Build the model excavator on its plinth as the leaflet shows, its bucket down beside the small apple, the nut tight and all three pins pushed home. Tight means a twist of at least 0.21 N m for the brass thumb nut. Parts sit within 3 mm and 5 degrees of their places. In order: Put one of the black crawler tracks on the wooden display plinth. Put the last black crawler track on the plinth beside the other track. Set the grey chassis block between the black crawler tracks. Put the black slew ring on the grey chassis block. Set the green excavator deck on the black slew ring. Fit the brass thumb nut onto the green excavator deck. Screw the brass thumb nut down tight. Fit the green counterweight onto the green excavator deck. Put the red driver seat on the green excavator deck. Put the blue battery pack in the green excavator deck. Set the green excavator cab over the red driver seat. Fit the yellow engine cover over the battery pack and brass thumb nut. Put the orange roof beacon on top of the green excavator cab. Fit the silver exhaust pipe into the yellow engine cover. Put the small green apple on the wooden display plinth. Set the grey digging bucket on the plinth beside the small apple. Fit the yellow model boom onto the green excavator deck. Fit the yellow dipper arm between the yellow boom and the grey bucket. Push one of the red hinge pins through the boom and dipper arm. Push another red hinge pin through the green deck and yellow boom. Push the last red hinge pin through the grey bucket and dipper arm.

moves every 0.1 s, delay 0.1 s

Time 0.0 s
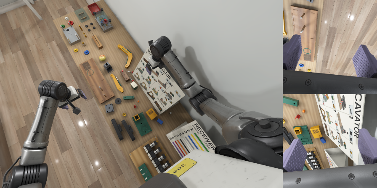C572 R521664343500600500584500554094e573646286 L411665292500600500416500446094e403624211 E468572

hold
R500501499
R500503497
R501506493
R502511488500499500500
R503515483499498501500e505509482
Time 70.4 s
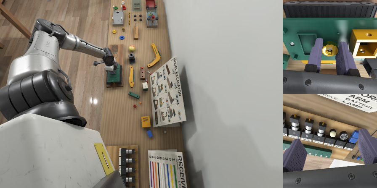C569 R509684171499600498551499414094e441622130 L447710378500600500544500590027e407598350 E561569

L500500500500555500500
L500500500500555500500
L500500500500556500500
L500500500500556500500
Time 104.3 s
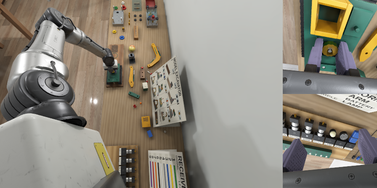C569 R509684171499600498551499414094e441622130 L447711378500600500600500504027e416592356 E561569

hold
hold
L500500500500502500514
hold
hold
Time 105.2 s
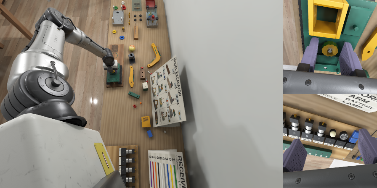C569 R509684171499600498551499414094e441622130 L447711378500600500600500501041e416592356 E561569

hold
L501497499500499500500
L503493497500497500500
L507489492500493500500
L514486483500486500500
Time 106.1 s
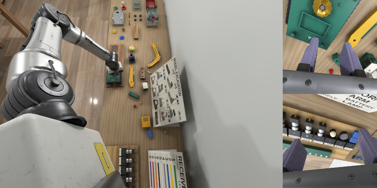C569 R509684171499600498551499414094e441622130 L461705362500600501589500545041e416590357 E561569

L535521458499465500500
L533528461500468500500
L528530467500472500500
L522526473500477500500
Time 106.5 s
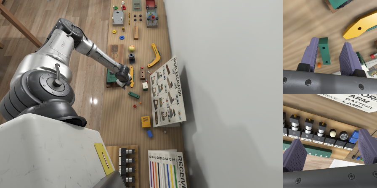C569 R509684171499600498551499414094e441622130 L475716345500600500558500581041e425606354 E561569

L516520481500484500500
L511513488500490499500
L506507494500494500500
hold
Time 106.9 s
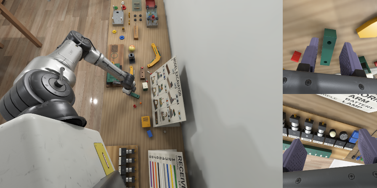C569 R509684171499600498551499414094e441622130 L480722339500600500543500591041e429614350 E561569

L500500500
hold
hold
L504502498
L508505496
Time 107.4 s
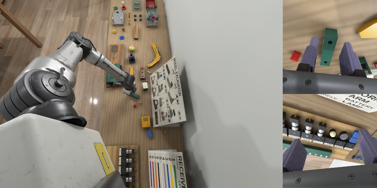C569 R509684171499600498551499414094e441622130 L481722339499600500542500591041e429614350 E561569

L512509495
L512512494
L510514495
L507514496
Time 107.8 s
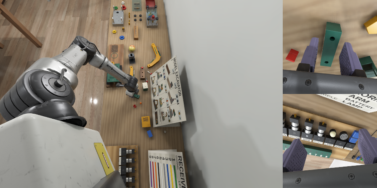C569 R509684171499600498551499414094e441622130 L486727336500600500542500591041e434619348 E561569

L504512498
L502508499
L501504500
hold
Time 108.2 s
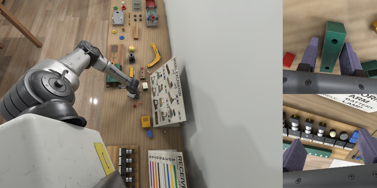C569 R509684171499600498551499414094e441622130 L487731336499600500542500591041e436622346 E561569

hold
L500500500500500499472
hold
hold
hold
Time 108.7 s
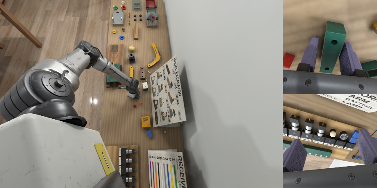C569 R509684171499600498551499414094e441622130 L487731336500600500542500591037e436622346 E561569

hold
hold
L500499500
L499496500500499500500
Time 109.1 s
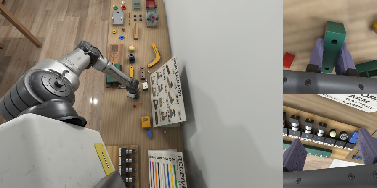C569 R509684171499600498551499414094e441622130 L487731336500600500542500591024e436622346 E561569

L496491502500497500500
L489483507500493500500
L482476513500489500500
L472469518500483500500
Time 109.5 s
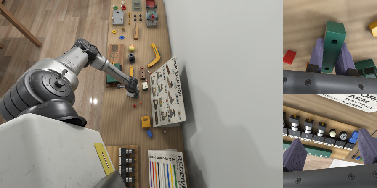C569 R509684171499600498551499414094e441622130 L484726338500600500535500594024e430616349 E561569

L465465522500479500500
L460464525500479500500
L459467526500481500500
L459474526500487500500
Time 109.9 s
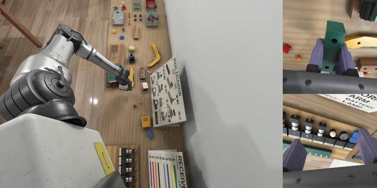C569 R509684171499600498551499414094e441622130 L468711347500600500506500600024e415599354 E561569

L460482525500492500500
L465492522
L471499518
L481502512
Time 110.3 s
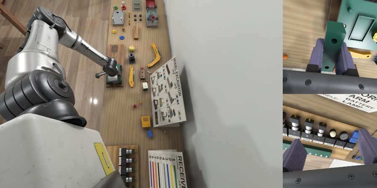C569 R509684171499600498551499414094e441622130 L452705358500600500496500600024e409588355 E561569

L488502507500500501500
L494501503
hold
hold
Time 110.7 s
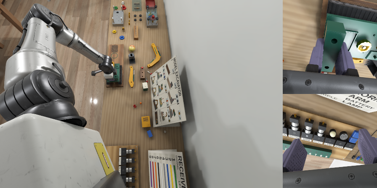C569 R509684171499600498551499414094e441622130 L448705360500600500496500600024e408588355 E561569

hold
L501501501
L501503502500499500500
L501504501
L501505500
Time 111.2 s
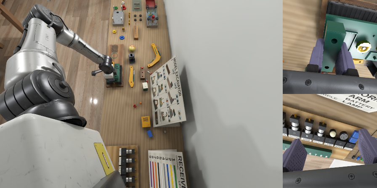C569 R509684171499600498551499414094e441622130 L448706361500600500495500600024e409589354 E561569

L500505500
L500505500
L500505501
L500504501
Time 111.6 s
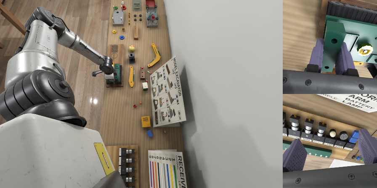C569 R509684171499600498551499414094e441622130 L448709361500600500495500600024e409591354 E561569

L500504501
L500504500
L500504500
hold
